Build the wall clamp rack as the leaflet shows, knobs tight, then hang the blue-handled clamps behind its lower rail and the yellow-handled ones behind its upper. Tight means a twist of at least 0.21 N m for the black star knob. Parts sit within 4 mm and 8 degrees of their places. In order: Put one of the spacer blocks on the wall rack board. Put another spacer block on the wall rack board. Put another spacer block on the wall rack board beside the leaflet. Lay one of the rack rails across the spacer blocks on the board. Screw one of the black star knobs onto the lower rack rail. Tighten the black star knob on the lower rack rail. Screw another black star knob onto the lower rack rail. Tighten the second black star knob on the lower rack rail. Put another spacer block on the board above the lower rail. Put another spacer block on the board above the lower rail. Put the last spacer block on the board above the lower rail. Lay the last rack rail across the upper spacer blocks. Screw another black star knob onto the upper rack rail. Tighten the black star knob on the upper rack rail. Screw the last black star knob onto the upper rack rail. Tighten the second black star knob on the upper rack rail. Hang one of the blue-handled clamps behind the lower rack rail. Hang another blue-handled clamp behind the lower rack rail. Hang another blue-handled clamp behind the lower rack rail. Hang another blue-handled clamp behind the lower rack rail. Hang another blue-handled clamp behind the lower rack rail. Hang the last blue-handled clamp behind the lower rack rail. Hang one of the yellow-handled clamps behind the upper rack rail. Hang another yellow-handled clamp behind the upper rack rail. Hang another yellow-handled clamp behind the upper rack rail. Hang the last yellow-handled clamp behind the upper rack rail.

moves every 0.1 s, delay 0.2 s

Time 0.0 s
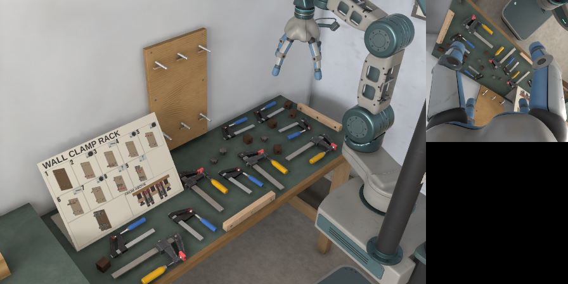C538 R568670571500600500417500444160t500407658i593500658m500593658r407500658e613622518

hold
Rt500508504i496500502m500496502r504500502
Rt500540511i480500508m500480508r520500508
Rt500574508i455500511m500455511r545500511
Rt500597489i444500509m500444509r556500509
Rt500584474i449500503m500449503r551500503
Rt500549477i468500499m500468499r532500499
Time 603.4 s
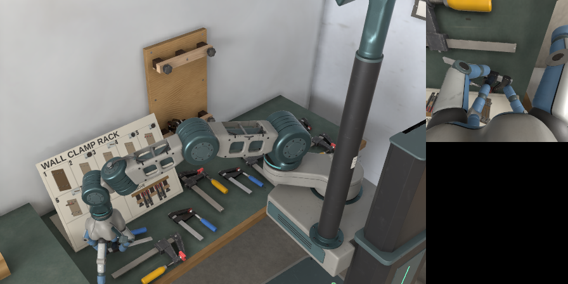C538 R423765463500600508400500504048t500467657i623500639m500534657r466500663e488676476

Rr502500500
Rm501468484r496500501
Rm501468484r495500502
hold
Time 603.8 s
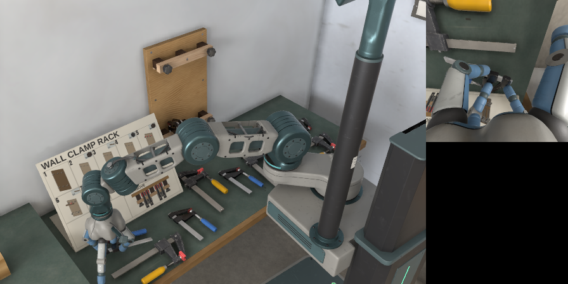C538 R423765463500600508400500504048t500467657i623500639m500534657r472500661e488676476

Rr499500501
Rr504500499
Rr507500498
Rr508500498
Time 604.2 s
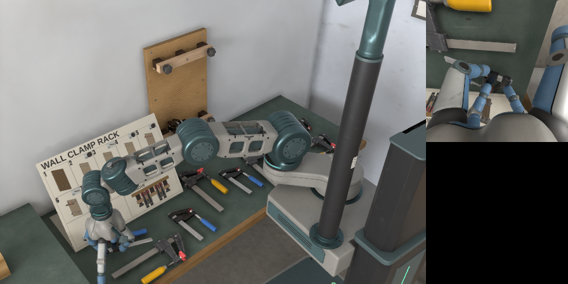C538 R423765463500600508400500504048t500467657i623500639m500534657r469500662e488676476

hold
R501497500r503500499
R502491500500500501500
R503483500499500502500r503500499
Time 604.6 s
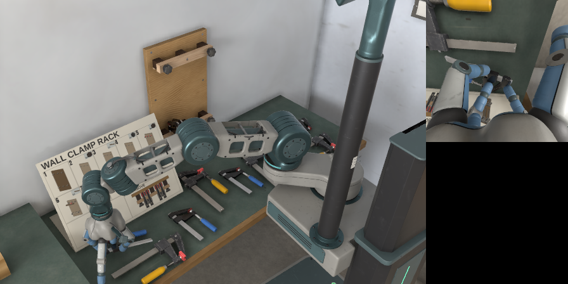C538 R423765463500600508400500504048t500467657i623500639m500534657r473500661e488676476

R506473501498500504500r505500498
R509467503497501506500r506500498
R513467508496501508500r506500498
R518471513496501510500
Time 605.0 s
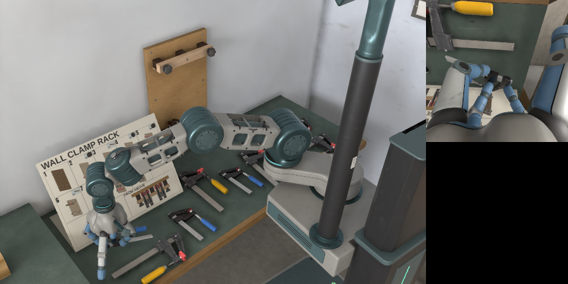C538 R425755463493600505400493504048t500467657i623500639m500534657r476500660e493665481

R523476517495501511500r503500499
R527480520495501510500
R529483523495500509500
R529485523496500509500
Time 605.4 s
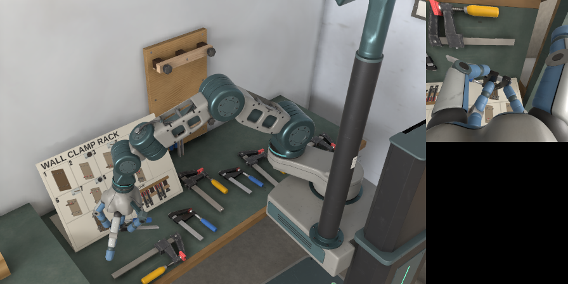C538 R434744470477597499403477507048t500467657i623500639m500534657r478500659e508648493

R530486523496501509500
R530487523496501508500
R529487524496500508500
R528487524496500509500
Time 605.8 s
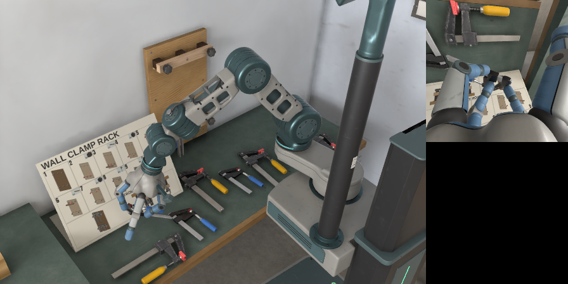C538 R446738479464593493407464509048t500467657i623500639m500534656r479500659e525637505

R528487524496501509500
R528487524496501508500
R527487524496501508500
R527488524496500508500r503500499
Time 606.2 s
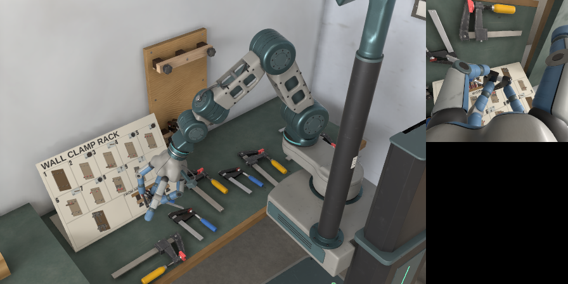C538 R459732490450585488414451513048t500467657i623500639m500534656r479500659e542630515

R528489525496500508500r505500498
R528490525496500508500r506500497
R527490526496501508500r505500498
R527490526496501508500r503500499e538498518
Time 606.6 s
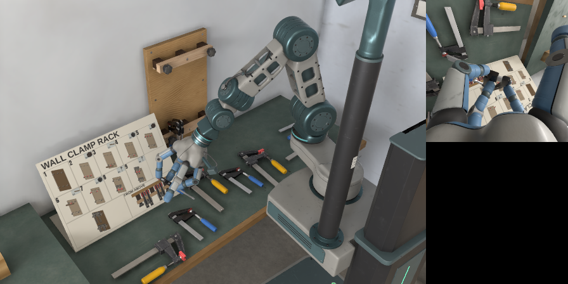C538 R469728499440578483420442516048t500467657i623500639m500534656r481500658e558626524

R526490526496501508500r501500500e538500515
R526489527497501509500
R524489528496500509500
R524490529496500509500
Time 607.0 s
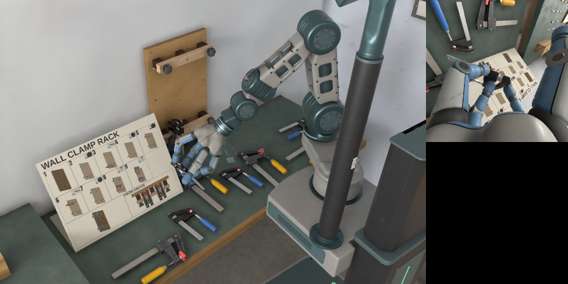C538 R480723510430569481428433521048t500467657i623500639m500534656r481500658e574625530

R524491530496500509500
R522492529496501509500
R521492530495501509500
R520491532495500510500e517512519
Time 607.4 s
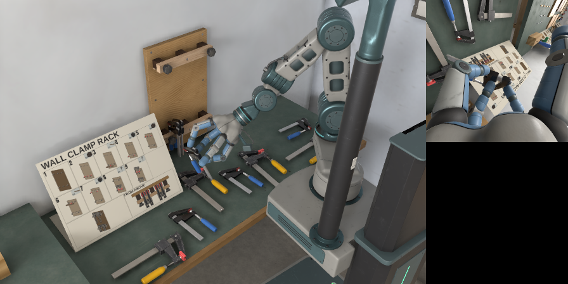C538 R490719523421558477438426525048t500467657i623500638m500534656r481500658e584625535

R517490534495500511500
R516489533495500511500e516520522
R509490536496501509500e513519522
R507491536497500508500e508517524
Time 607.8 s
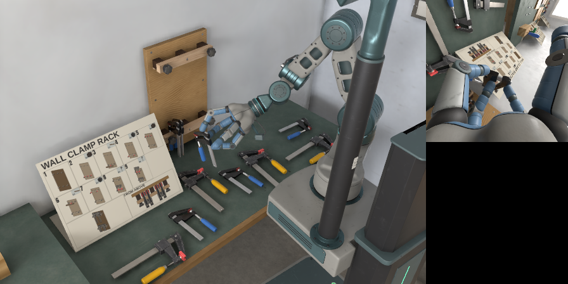C538 R498714539413542475452418532048t500467657i623500638m500534656r481500658e591630543

R503492537497500507500
R499494537497500505500
R497494537498501505500
R494494538498501506500
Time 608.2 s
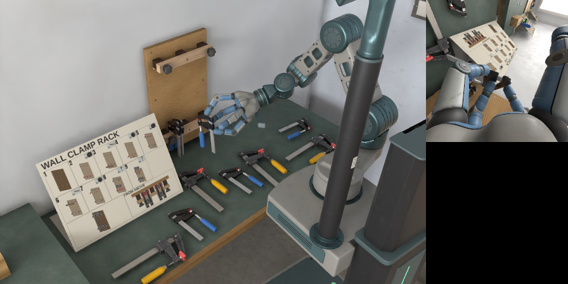C538 R499711552410534473458416535048t500467657i623500638m500534656r481500658e593637553

R489496537497501506500
R486497535497500505500
R482498533499501504500
R479499532500501503500
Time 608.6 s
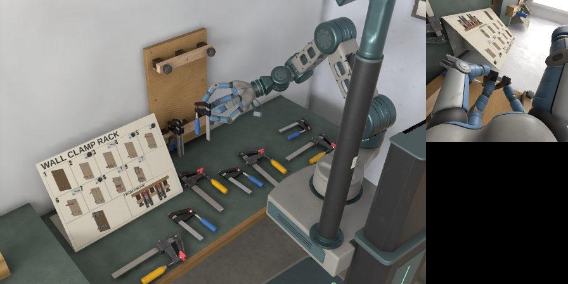C538 R495708570407525472465414538048t500467657i623500638m500534656r481500658e590644564

R477500530
R476501528
R479501521
R484501514
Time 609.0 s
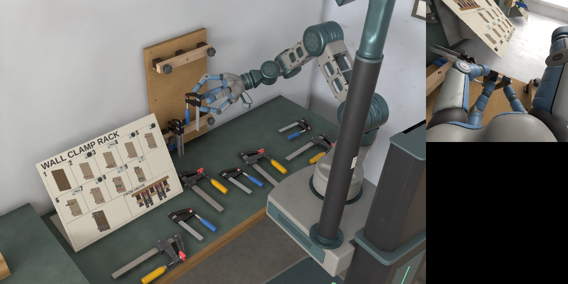C538 R485709582407523472467414539048t500467657i623500638m500534656r481500658e584650573

R492500508
R497499503
R500499500
hold
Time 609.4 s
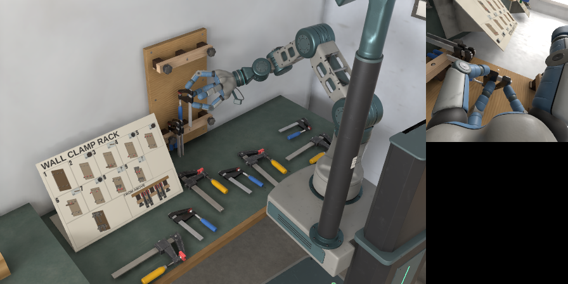C538 R482709586407523473467414539048t500467657i623500638m500534656r481500658e580652575

hold
hold
R498500499500501500500
R496500499500501499500
R494501498500501498500
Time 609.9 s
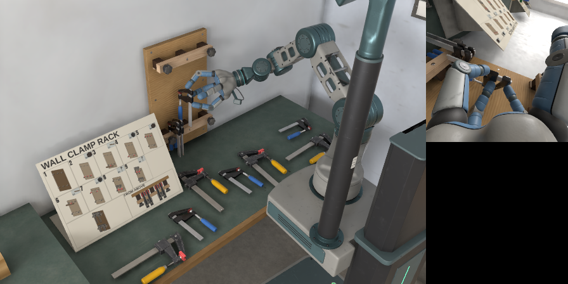C538 R482709585406523474468414539048t500467657i623500638m500534656r481500658e580652575

R494501499500501498500
R495501499500502498500
R496501500
R496502499500501499500
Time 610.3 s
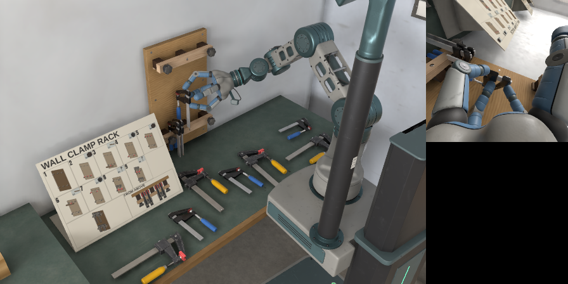C538 R479710585407526476466415540048t500467657i623500638m500534656r481500658e579651573

R497504500
R498505499500500499500
R500505499
R500505500
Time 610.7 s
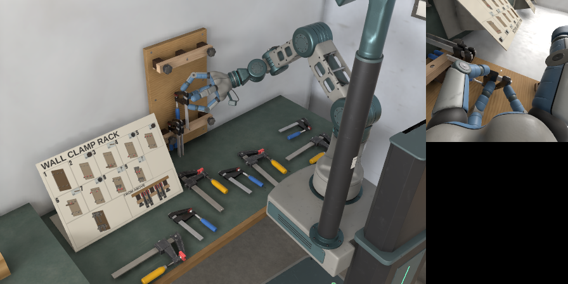C538 R478711585407528476465416540048t500467657i623500638m500534656r481500658e577651573

R500506500
R500506500
R501505500
R501505500
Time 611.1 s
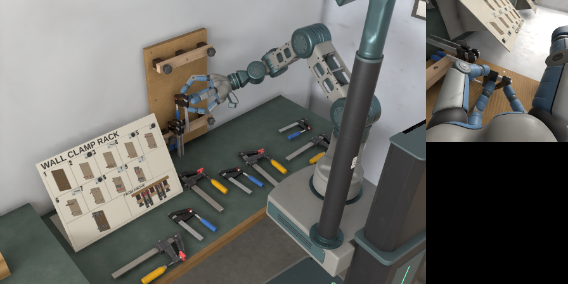C538 R478714585407528476464416540048t500467657i623500638m500534656r481500658e577652574

R500506500
R500506500
R500505500
R501504500
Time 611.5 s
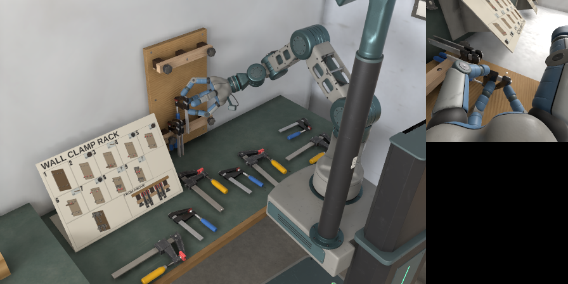C538 R478717585407528476464416540048t500467657i623500638m500534656r481500658e576654575

R500505500
R500506500
R500505500
R500505500
